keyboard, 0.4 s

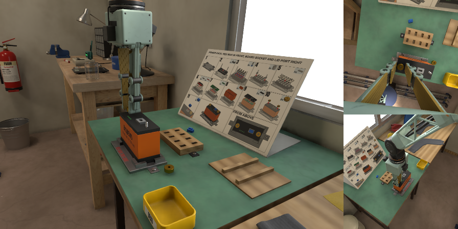R -113 192 626, 0 100 0, 55 0 -83, 34. Camera 325, 1 34 94, 100 -2 0

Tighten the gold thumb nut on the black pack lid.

> a1 q20
